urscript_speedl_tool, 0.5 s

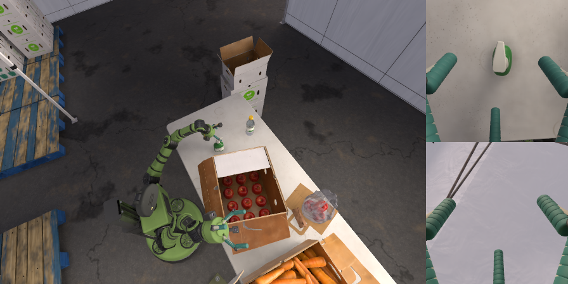R 16 689 94, 70 -71 -4, 35 30 89, 102. L -104 1250 783, 35 91 20, 68 -10 -73, 102. Camera 1455, -8 86 51, 100 10 0

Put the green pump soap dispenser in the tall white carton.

speedl(in_tool([0.000, 0.000, 0.000, 0.00, 0.00, 0.00]), a=5) # right
rq_move(0) # right
speedl(in_tool([-0.023, -0.004, 0.099, 0.05, -0.28, -0.02]), a=5) # left
rq_move(64) # left
